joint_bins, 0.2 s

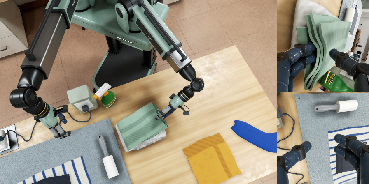R joints -22 104 268 13 -92 -20, 693 148 1154, 10 29 -95, 71 65 27, 40, tips 0 -29 146, 12 28 146, -12 28 146. L joints 62 77 65 57 -85 78, 447 486 971, 73 -42 -54, 47 -27 84, 22, tips 0 20 146, 12 -20 147, -12 -19 147. Torso joints 707. Camera 700 507 2008, -30 -16 -94, -41 91 -2

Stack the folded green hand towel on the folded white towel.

128 128 128 128 128 128 81 128 128 128 128 128 128 128 128 128 127 128 128 128 129 128 42 128 126 128 128 130 128 128 130 128 128
